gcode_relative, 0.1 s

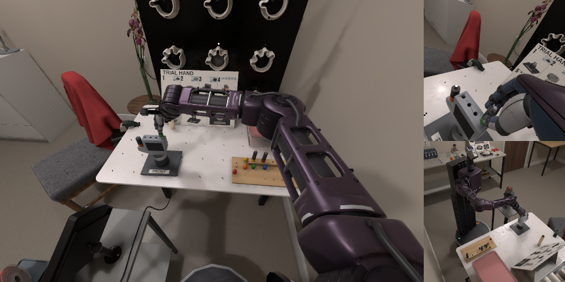R 606 65 221, -3 31 -95, 99 14 1, 9, tips 13 28 104, 20 49 105, 6 51 105, -8 36 47, -18 35 43. Base. Head -14 46. Camera 130 -20 612, 68 -16 -72, -24 -97 0

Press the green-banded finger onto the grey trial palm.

G91 G1 X0.1 Y-0.4 Z-0.5 A0.0 B0.0 C0.0 S0.0
